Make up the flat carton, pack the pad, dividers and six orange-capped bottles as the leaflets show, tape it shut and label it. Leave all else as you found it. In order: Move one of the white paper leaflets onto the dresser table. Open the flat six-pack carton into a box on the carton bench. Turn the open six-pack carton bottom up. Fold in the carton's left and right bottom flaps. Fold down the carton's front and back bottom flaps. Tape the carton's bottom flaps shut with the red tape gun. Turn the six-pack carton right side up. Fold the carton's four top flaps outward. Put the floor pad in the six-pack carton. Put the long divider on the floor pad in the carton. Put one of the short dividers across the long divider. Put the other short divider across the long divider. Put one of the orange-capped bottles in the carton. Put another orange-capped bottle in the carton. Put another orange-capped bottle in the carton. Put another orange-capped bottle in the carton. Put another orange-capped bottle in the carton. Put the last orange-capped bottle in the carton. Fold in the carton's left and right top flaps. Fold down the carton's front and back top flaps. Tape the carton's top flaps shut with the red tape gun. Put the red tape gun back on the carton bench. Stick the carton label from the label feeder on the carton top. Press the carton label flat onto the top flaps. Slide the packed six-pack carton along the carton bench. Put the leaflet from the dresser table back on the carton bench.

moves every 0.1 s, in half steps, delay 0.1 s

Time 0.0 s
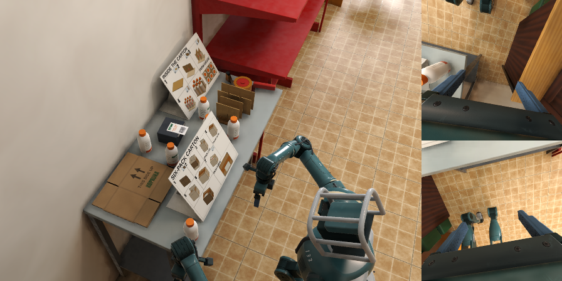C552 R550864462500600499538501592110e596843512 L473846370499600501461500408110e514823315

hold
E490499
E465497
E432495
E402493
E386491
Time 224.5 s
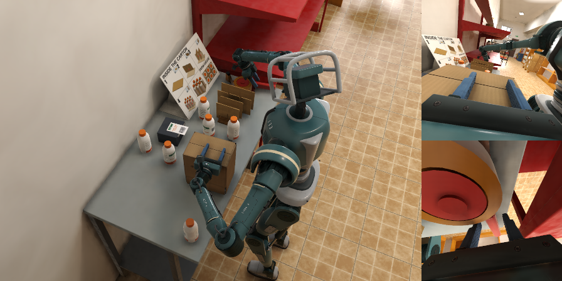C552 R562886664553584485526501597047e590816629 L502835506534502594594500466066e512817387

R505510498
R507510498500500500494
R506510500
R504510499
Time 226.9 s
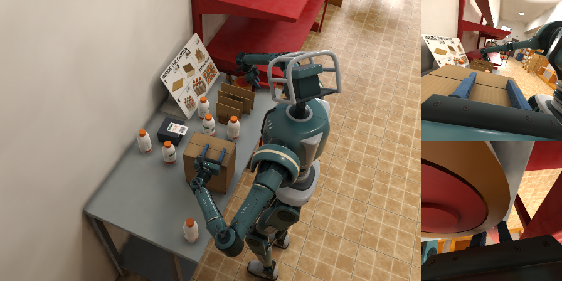C552 R566889663554583485526501597022e593817629 L502835506534502594594500466066e512817387

R494464500
R497466501
R497468501
R497478501
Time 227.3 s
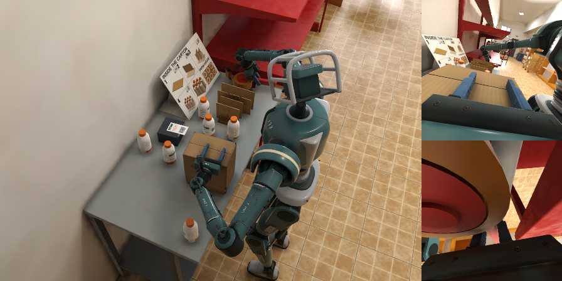C552 R566882663553583485526501597022e595813630 L502835506534502594594500466066e512817387

hold
hold
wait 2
R496466499502500513500
R493432495505500523500
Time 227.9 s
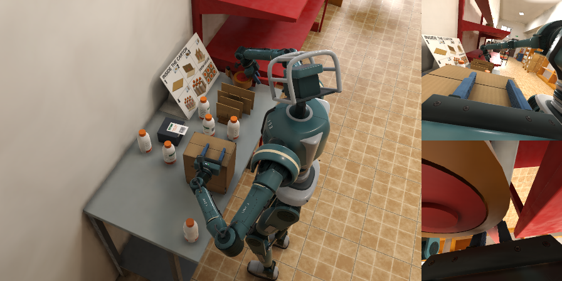C552 R565881663553583485525501597022e597812630 L502835506534502594594500466066e512817387

R492414497507500528500
R491414497505500527500
R491414497505500527500
R491420490506498525500
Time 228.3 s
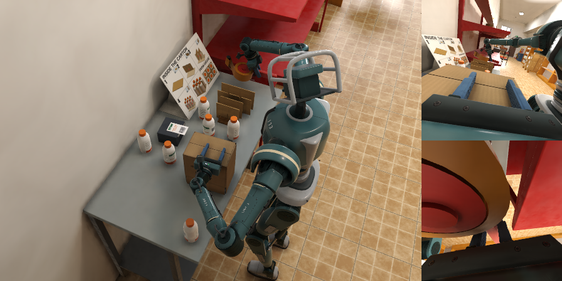C552 R564864662536593489525501597022e610803631 L502835506534502594594500466066e512817387

R490430475505496523500
R486436461504494520500
R484442454502492518500
R485446452500490517500
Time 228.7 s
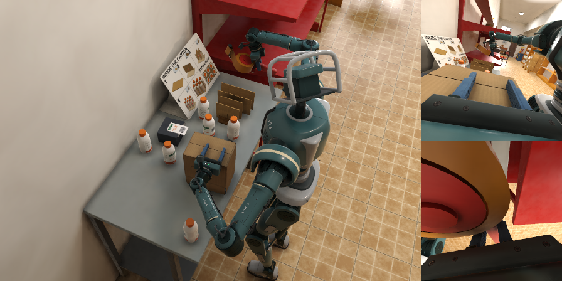C552 R562849656522597494521501598022e620798629 L502835506534502594594500466066e512817387

R487448453500490517500
R487446453502492518500
R486446455502492518500
R484450454502490518500
